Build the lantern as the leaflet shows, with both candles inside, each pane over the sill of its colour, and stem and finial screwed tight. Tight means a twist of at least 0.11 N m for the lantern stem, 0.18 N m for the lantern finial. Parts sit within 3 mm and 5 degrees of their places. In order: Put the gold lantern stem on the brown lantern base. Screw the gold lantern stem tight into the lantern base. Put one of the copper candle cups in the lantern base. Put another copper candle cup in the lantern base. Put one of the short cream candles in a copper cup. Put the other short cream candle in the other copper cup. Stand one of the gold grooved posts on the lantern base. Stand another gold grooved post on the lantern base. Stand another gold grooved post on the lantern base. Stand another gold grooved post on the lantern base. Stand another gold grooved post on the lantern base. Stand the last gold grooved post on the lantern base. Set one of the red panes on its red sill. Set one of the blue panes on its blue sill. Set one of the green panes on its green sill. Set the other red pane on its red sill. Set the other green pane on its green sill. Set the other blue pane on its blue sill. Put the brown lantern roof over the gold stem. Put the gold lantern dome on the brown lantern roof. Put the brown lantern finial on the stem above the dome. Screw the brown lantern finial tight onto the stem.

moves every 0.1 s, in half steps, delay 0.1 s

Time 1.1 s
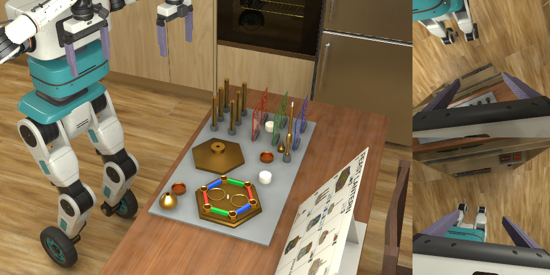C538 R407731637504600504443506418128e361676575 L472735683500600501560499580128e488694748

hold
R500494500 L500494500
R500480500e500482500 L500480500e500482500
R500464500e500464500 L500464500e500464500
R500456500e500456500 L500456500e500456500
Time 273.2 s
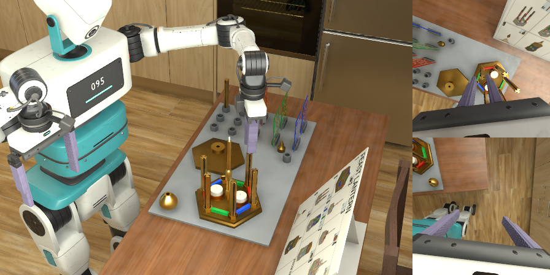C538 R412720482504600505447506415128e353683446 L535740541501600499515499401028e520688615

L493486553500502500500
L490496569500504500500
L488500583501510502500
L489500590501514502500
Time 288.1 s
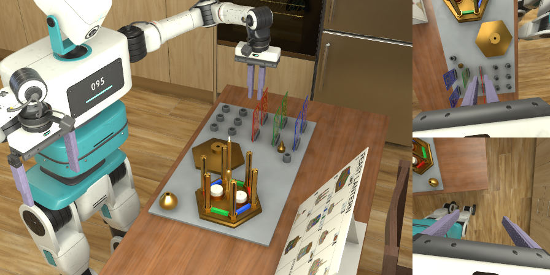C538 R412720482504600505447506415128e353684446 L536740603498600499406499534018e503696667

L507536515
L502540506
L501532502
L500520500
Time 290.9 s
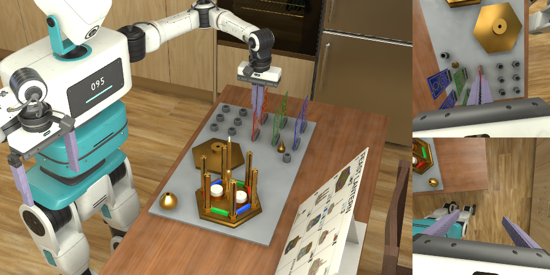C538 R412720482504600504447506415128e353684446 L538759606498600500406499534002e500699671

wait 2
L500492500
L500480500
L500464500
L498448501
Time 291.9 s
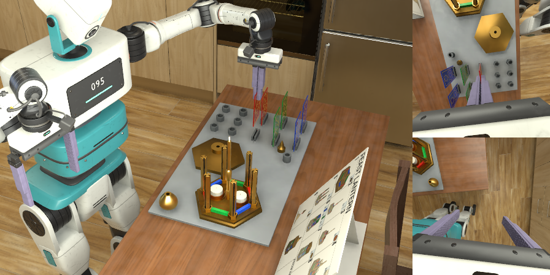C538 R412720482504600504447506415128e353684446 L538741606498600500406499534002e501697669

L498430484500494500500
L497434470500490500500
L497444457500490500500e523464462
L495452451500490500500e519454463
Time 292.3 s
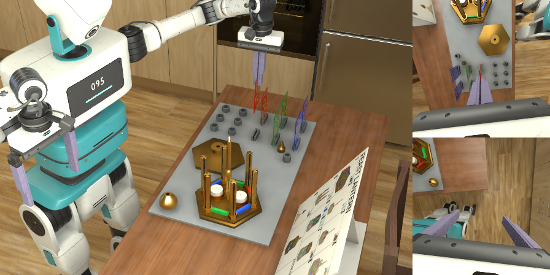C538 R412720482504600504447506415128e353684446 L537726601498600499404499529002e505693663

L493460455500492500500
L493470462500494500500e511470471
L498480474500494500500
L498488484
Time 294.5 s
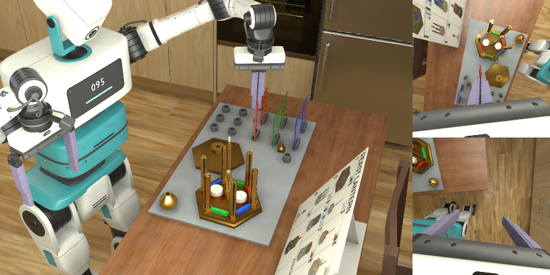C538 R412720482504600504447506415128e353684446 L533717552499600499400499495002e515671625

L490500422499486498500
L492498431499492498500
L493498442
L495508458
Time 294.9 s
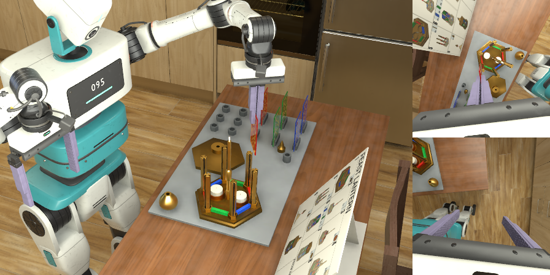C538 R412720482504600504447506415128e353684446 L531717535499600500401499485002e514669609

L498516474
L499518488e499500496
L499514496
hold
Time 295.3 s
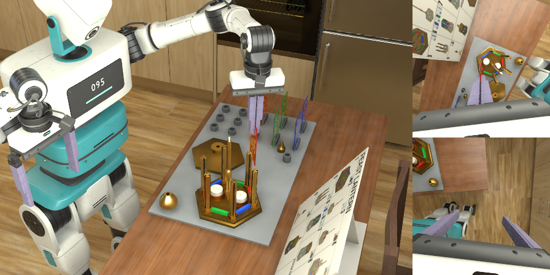C538 R412720482504600504447506415128e353684446 L530720528499600500401499485002e513669603

L500504500
hold
hold
hold
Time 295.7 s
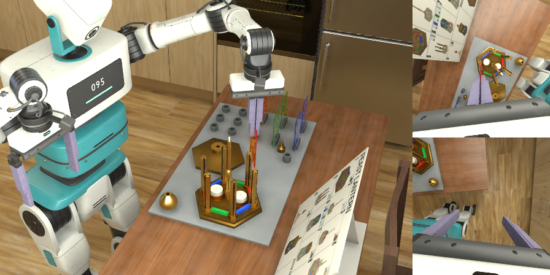C538 R412720482504600505447506415128e353684446 L530721528499600499401499485002e513669603

hold
L500502500
L500504500
L498506501
L500506500
L500506500
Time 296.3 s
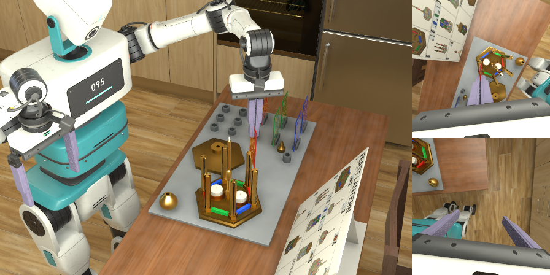C538 R412720482504600505447506415128e353684446 L530722528499600499401499485002e513669603

L502504499
L502504499
L499504498
L499506498
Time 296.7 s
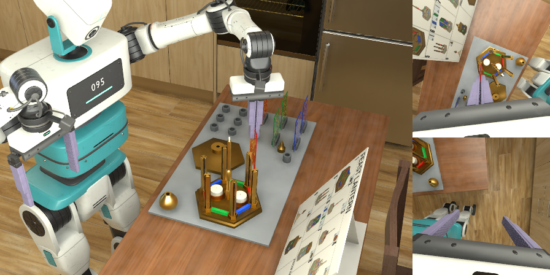C538 R412720482504600505447506415128e353684446 L530723528499600499401499485002e514670603

L500506500
L500506500
L501504502
L501504502
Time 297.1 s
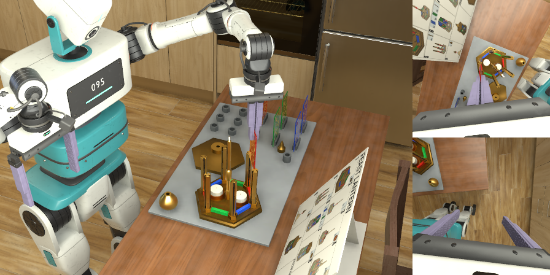C538 R412720482504600504447506415128e353684446 L530724528499600499401499485002e514670604

L498504501
L498506501
hold
hold
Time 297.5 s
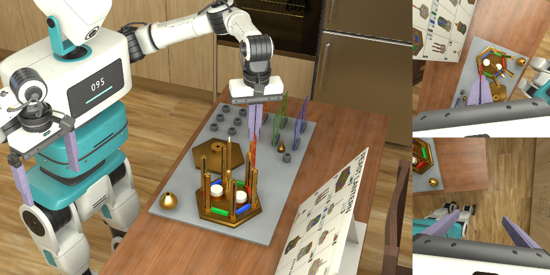C538 R412720482504600504447506415128e353684446 L530725528499600499401499485002e514671604

hold
L500502500
L500506500
L500510500
L502510499
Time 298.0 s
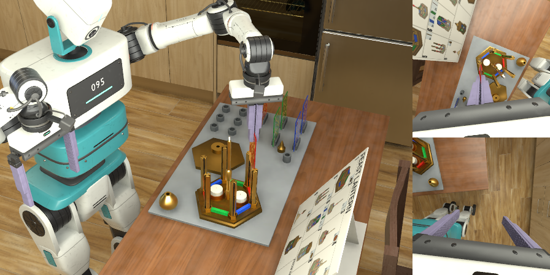C538 R412720482504600504447506415128e353684446 L530726528499600499401499485002e514671604

L502510499
L500510500
L500512500
L500512500
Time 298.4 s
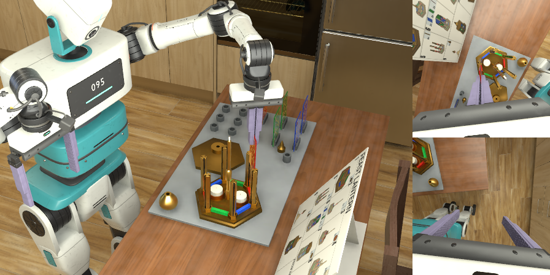C538 R412720482504600505447506415128e353684446 L530728528499600499401499485002e515672604

L500512500
L500512500
L498512501
L498510501
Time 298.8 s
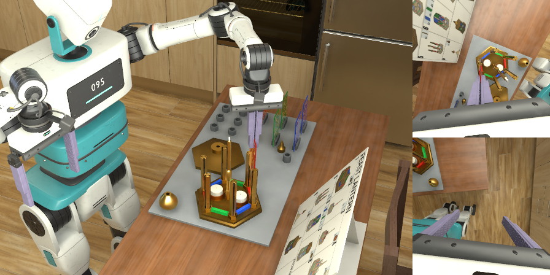C538 R412720482504600505447506415128e353684446 L530731528499600499401499485002e515674605

L500510500
L500512500
L500512500
L500510500
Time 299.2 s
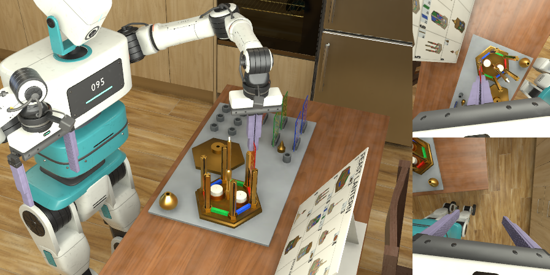C538 R412720482504600505447506415128e353684446 L530734528499600499401499485002e516675605

L500510500
L500510500
L500512500
L500512500
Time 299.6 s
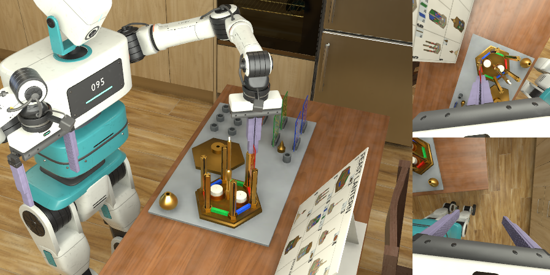C538 R412720482504600505447506415128e353684446 L530736528499600499401499485002e516676605

L500510500
L500510500
L500510500
L500510500
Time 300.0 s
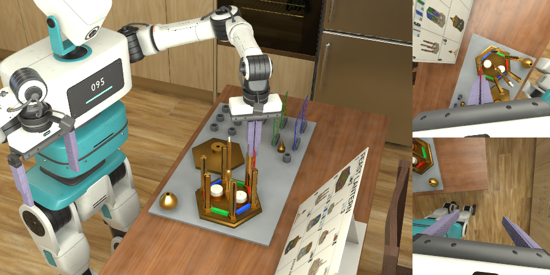C538 R412720482504600504447506415128e353684446 L530739528499600499401499485002e516677606

L499512498
L497512500
L500512500
L500512500
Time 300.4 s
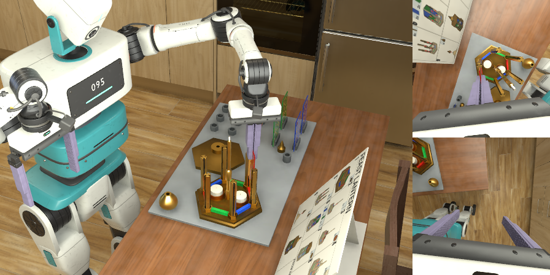C538 R412720482504600505447506415128e353684446 L530741528499600499401499485002e517678606

L500512500
L500510500
L500510500
L500510500
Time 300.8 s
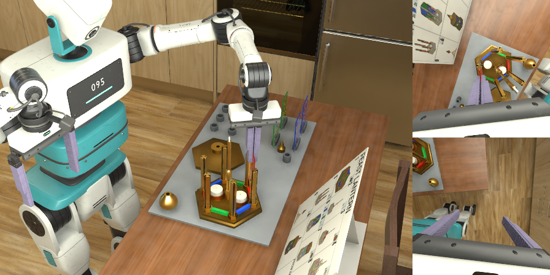C538 R412720482504600504447506415128e353684446 L530744528499600499401499485002e517679606

L500510500
L500510500
L500512500
L498512501
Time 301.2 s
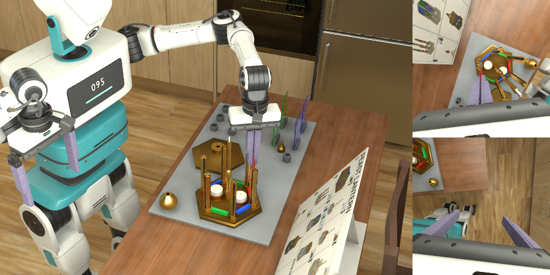C538 R412720482504600504447506415128e353684446 L530746528499600499401499485002e517680606

L498510501
L500510500
L500510500
L500510500
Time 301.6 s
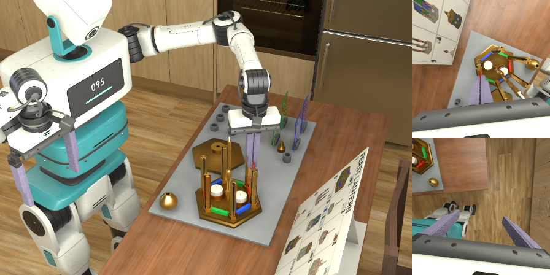C538 R412720482504600504447506415128e353684446 L530749528499600499401499485002e518681606

L500512500
L500512500
L500512500
L500512500
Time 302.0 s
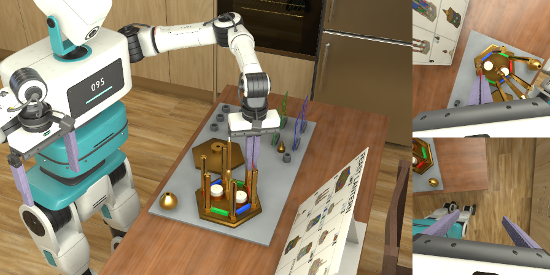C538 R412720482504600504447506415128e353684446 L530751528499600499401499485002e518682606

L500512500
hold
L500500500
hold
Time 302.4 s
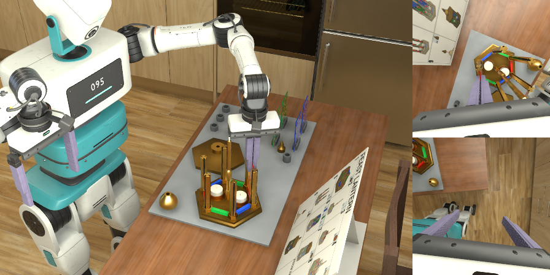C538 R412720482504600504447506415128e353684446 L530752528499600499401499485002e518683606

hold
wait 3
L500500500500500500514
hold
hold
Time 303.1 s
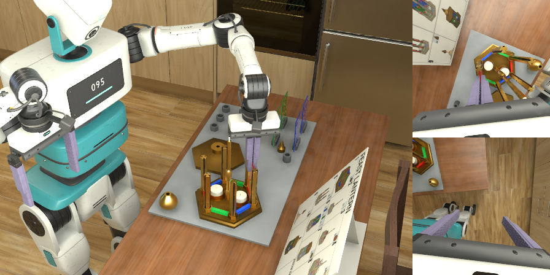C538 R412720482504600505447506415128e353684446 L530752528499600499401499485002e518683606

hold
hold
hold
hold
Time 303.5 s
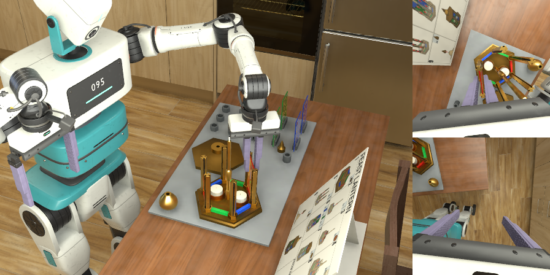C538 R412720482504600504447506415128e353684446 L530752528499600499401499485016e518683606

hold
L500492500
L500482500
L500466497
L500454497
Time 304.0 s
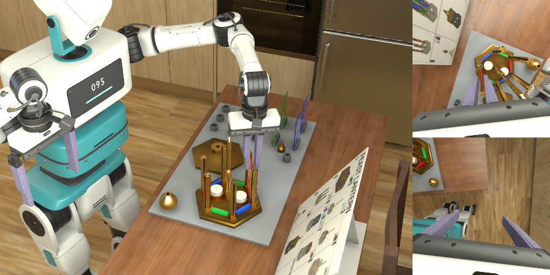C538 R412720482504600504447506415128e353684446 L530749528499600499401499485016e518682606

L502452503
L505460509
L514472525
L525486539
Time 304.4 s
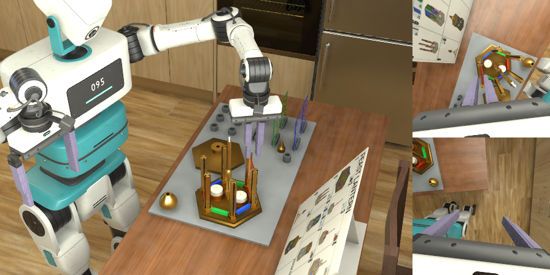C538 R412720482504600505447506415128e353684446 L531739529499600499401499485016e517678606

L534496554500508500500
L541498567500516500500
L546500573500518500500
L550502575501520502505
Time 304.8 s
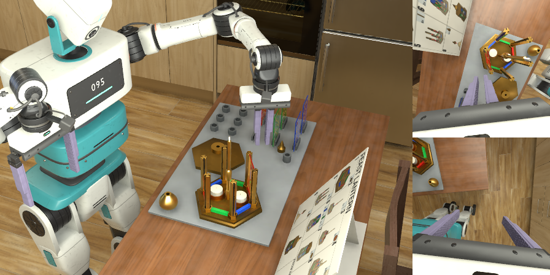C538 R412720482504600505447506415128e353684446 L538738542499600499400499492016e518679616

L553504578501522502500
L553502578500522500500
L550502578500520500500e494504548
L549502576502520499500
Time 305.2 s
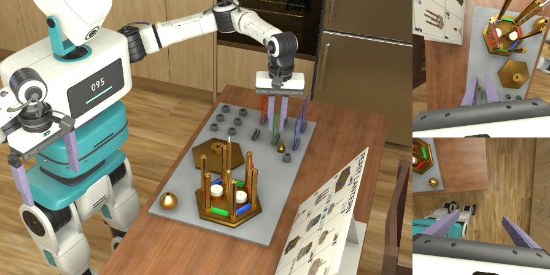C538 R412720482504600505447506415128e353684446 L549739560498600499400498509021e518682628

L550502575502520499497
L553502578502520499500
L550504578500522500500
L546504573500520500507
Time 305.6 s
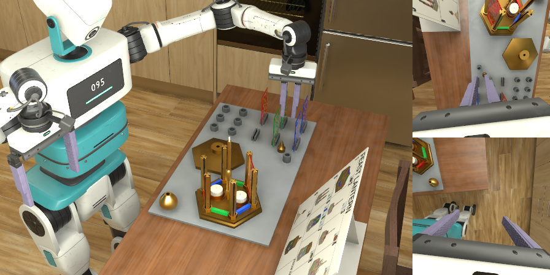C538 R412720482504600505447506415128e353684446 L560739577498600499403499524021e516683637

L542504564502516499500
L536506553502510499500
L528516539
L520526525
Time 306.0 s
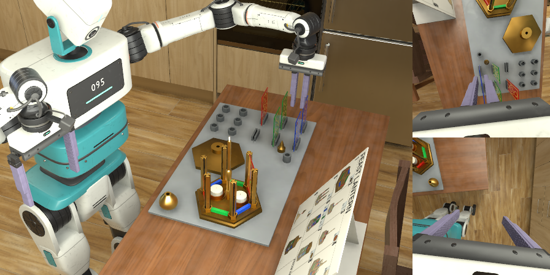C538 R412720482504600505447506415128e353684446 L568740591498600499406499534018e515685642

L511536514
L505540506
L501532502
L502518499
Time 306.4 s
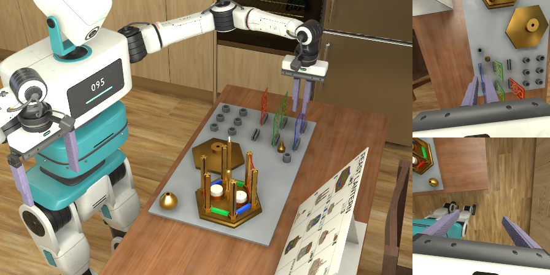C538 R412720482504600505447506415128e353684446 L570747594498600500406498534018e515688643

L500508500
hold
hold
L500506497
L500512497
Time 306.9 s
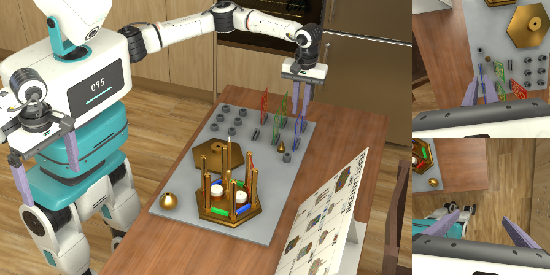C538 R412720482504600504447506415128e353684446 L570750594498600500406499534018e516689643

L502520499e500500500
L500526500
L499528498
L500528500
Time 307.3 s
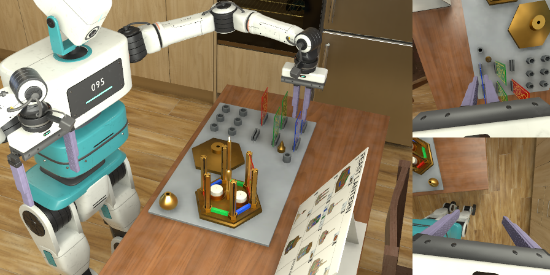C538 R412720482504600504447506415128e353684446 L570754593499600500406499534018e516690643

L500520500
L500514500
hold
hold
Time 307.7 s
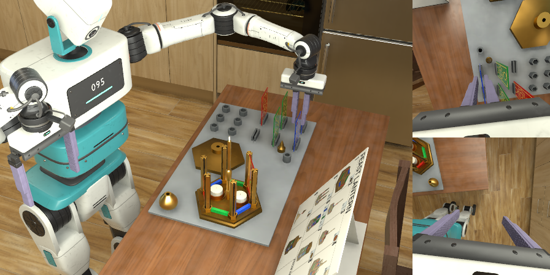C538 R412720482504600504447506415128e353684446 L570759593499600500406499534018e516691644

hold
L500500500500502500494
hold
hold
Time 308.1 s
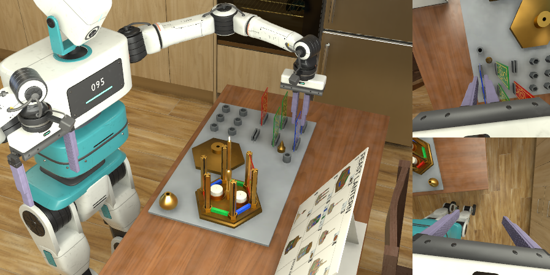C538 R412720482504600505447506415128e353684446 L570759593499600500406499535018e516691644

hold
hold
L500500500500498500496
hold
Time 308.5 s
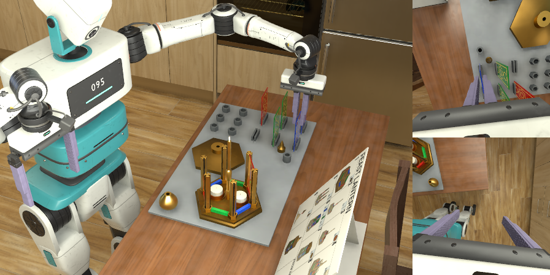C538 R412720482504600504447506415128e353684446 L570759593499600500406499535012e516691644

L500500500500500500497
hold
L498500501
hold
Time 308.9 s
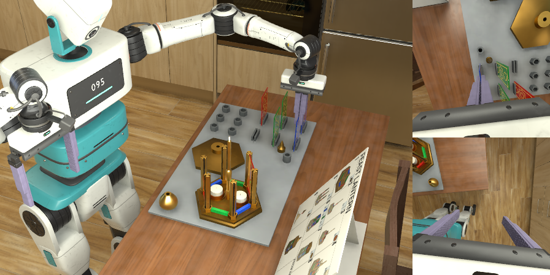C538 R412720482504600505447506415128e353684446 L570759593499600500406499534002e516691644

hold
L498492501
L500482500
L500464500
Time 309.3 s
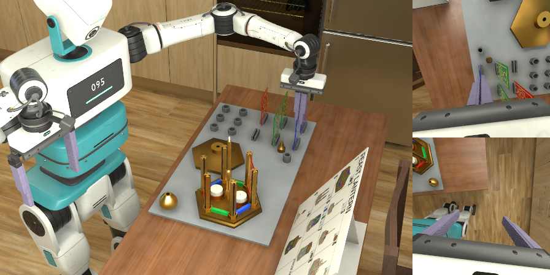C538 R412720482504600505447506415128e353684446 L570758593499600499406499534002e516691644

L498446501
L497428500
L498418494
L492416483
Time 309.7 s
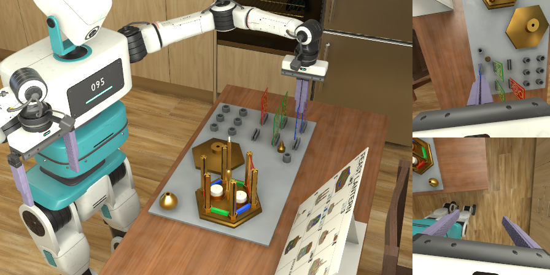C538 R412720482504600504447506415128e353684446 L570745593499600499406499534002e515688643

L484420469
L472430451
L464442440e500466470
L457452432500506500500
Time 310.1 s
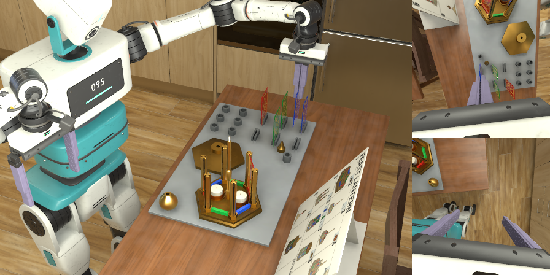C538 R412720482504600504447506415128e353684446 L565728585499600500406499534002e516681638

L453458430500512500500
L452464428498518501500
L451468427500522503500
L450476422501522502500
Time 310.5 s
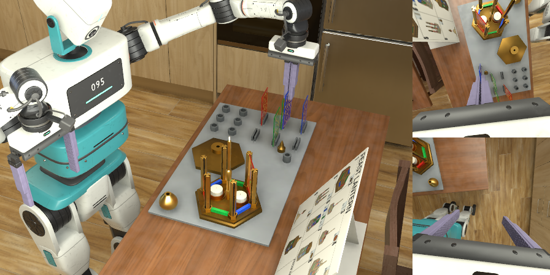C538 R412720482504600504447506415128e353684446 L555719570498600500410499544002e516675631

L450486420500522500500
L452496418498522501500
L453500420498522501500
L452500421500522500500e494488449
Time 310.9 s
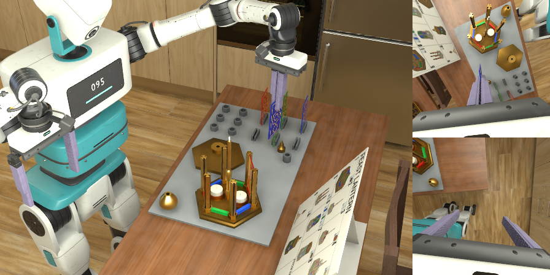C538 R412720482504600504447506415128e353684446 L544717553498600501419498558002e516673620

L448498424500524500500
L450498422498524501500
L452500421498522501500
L454502421499518498500
